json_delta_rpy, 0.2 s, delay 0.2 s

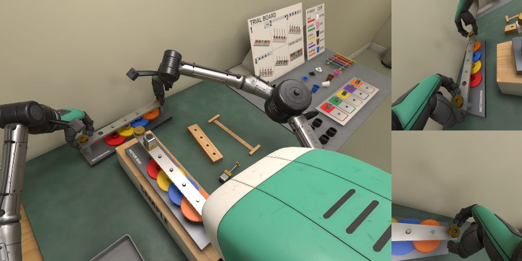R 734 -125 95, 0 0 -100, 94 -35 0, 39, tips 15 20 125, 23 74 125, 6 74 125, -10 40 66, -21 39 59. L 703 164 93, 0 1 -100, -68 74 1, 39, tips 15 -20 124, 24 -73 125, 6 -74 125, -10 -40 66, -21 -39 59. Base. Camera 201 189 621, 48 -46 -75, -62 -78 8

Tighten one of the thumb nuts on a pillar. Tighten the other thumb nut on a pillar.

{"right": {"position": {"x": -0.1, "y": -0.4, "z": 0.0}, "rotation": {"roll": 0.0, "pitch": 0.0, "yaw": 19.7}}, "left": {"position": {"x": 0.4, "y": -0.3, "z": 1.0}, "rotation": {"roll": 0.0, "pitch": 0.1, "yaw": 22.1}}}
